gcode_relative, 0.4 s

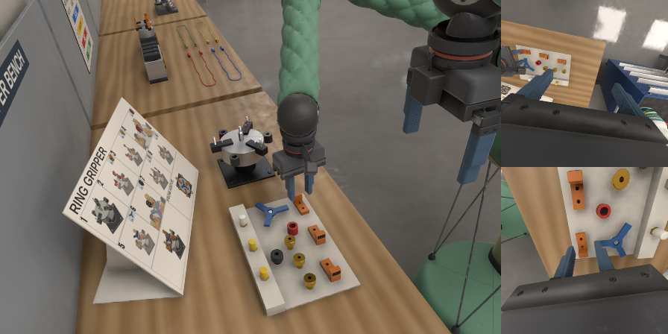R 746 1 75, 0 0 -100, 98 18 0, 36. L 655 302 376, 0 0 -100, 0 100 0, 110. Camera 964 657 686, -13 -78 -61, -97 24 -10

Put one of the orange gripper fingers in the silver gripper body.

T1 G91 G1 X-2.0 Y-12.9 Z-0.1 A-0.1 B0.1 C-2.3 S36.0
T2 G91 G1 X0.0 Y0.1 Z0.0
